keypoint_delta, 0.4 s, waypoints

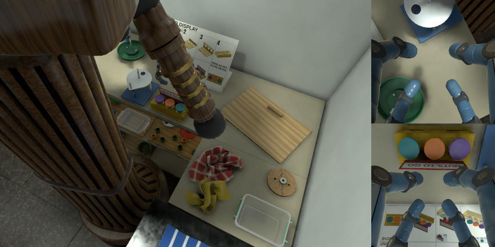R -38 900 863, 3 100 3, -32 -2 95, 49, tips 0 -35 179, 35 0 179, 0 34 179, -34 0 179. L -331 860 1097, 25 90 -36, -21 -31 -93, 72, tips 0 46 179, 46 0 179, 0 -45 179, -46 0 178. Base. Camera 1099, 2 83 56, 100 -3 0

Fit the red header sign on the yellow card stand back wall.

done
